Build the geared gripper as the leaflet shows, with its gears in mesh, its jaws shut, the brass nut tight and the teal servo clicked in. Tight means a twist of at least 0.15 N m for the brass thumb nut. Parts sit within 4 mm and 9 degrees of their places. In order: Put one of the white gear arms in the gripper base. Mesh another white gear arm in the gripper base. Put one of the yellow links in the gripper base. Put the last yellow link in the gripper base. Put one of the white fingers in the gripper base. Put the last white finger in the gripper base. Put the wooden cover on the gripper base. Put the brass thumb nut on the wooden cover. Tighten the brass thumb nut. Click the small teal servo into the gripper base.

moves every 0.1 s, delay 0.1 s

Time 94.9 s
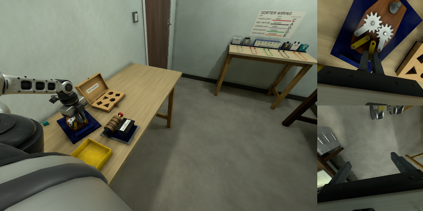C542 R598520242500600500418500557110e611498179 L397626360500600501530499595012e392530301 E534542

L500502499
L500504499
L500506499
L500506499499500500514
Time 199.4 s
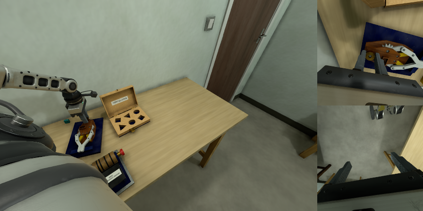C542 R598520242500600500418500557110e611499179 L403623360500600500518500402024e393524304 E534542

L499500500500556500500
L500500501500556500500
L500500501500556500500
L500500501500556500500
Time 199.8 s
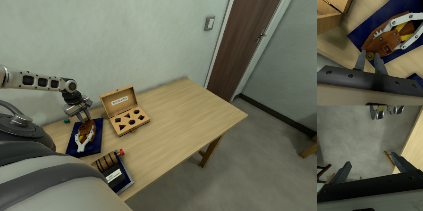C542 R598520242500600500418500557110e611499179 L403623360500600500438500422024e393524303 E534542

L500500501500557500500
L500500501500557500500
L500500501500556500500
L500500501500556500500
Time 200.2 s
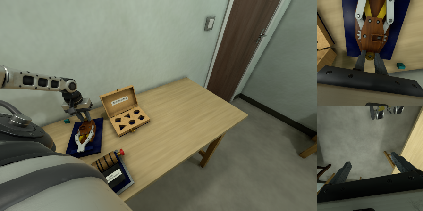C542 R598520242500600500418500557110e611499179 L403623360500600499400500496024e393525303 E534542

L500500501500556500500
L500500501500556500500
L500500501500556500500
L500500501500556500500
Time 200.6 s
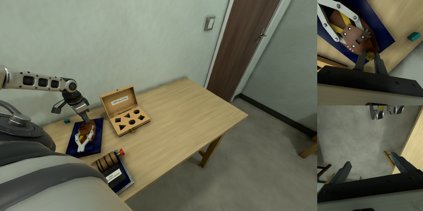C542 R598520242500600500418500557110e611499179 L403623360499600500431500572024e393525303 E534542

L500500501500557500500
L500500501500557500500
L500500500500556500500e498503498
L500500500500556500500
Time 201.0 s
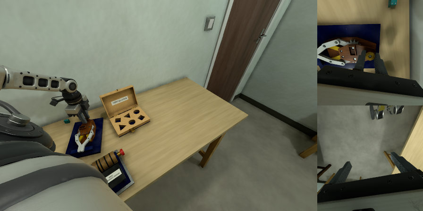C542 R598520242500600500418500557110e611499179 L402623360499600500509500600024e393525303 E534542

L500500500500556500500
L500500500500556500500
L500500500500556500500
L500500500500553500514
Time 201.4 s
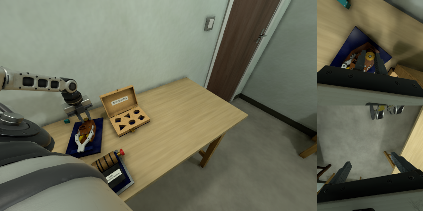C542 R598520242500600500418500557110e611499179 L402623360500600501581500559024e393526303 E534542

L500500500500533500509
hold
hold
L500500500500500500500
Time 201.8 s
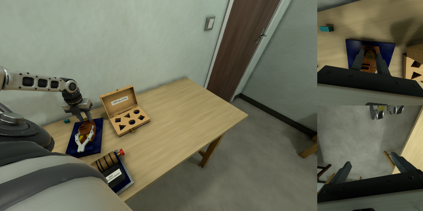C542 R598520242500600500418500557110e611499179 L402624360500600501599500513033e393526303 E534542

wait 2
L500500500500476500500
L500500500500453500500
L500500500500445500500
L500500500500444500500
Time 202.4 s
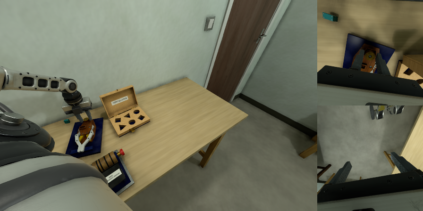C542 R598520242500600500418500557110e611499179 L402623360500600501589500546033e393526303 E534542

L501500500500443500500
L501500500500444500500
L500501500500444500500
L500501500500444500500
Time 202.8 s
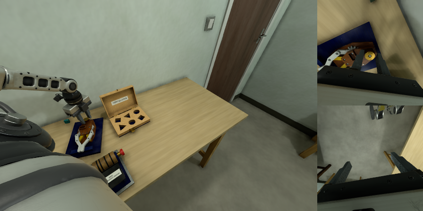C542 R598520242500600500418500557110e611499179 L403623360499600500524500597033e393525303 E534542

L500500500500444500500
L500500500500444500500
L500500500500444500500
L500500500500444500500
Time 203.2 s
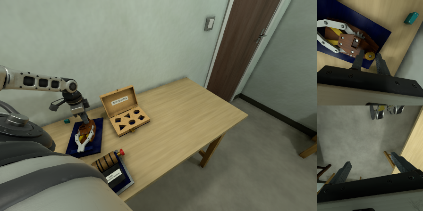C542 R598520242500600500418500557110e611499179 L403624360499600500443500582033e393525303 E534542

L500500500500444500500
L500499500501443500500
L500499500501443500500
L500500500500444500500
